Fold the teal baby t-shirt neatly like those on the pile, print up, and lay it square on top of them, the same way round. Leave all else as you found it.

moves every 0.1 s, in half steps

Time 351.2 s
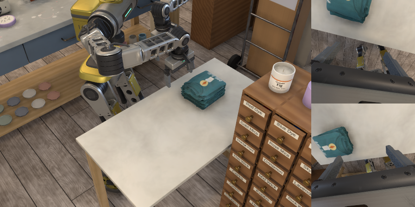C544 R517725526503599513423510437110e458663476 L506725570513599500423510437110e538675631

hold
hold
hold
L498500500
hold
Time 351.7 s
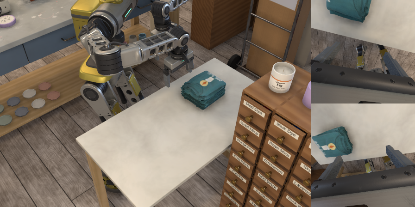C544 R516725526503599513423510437110e457663476 L506725571513599500423510436110e538675631

hold
hold
hold
hold
hold
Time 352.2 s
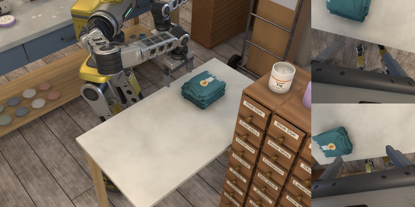C544 R516725526503599513423510437110e457663476 L506725571513599500423510437110e538675631

hold
hold
hold
hold
hold
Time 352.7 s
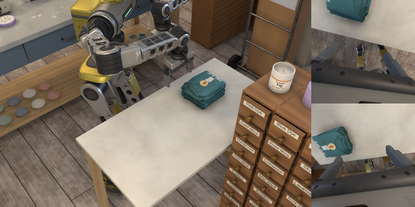C544 R516725526503599513423510437110e457663476 L506725571513599500423510437110e538675631

done
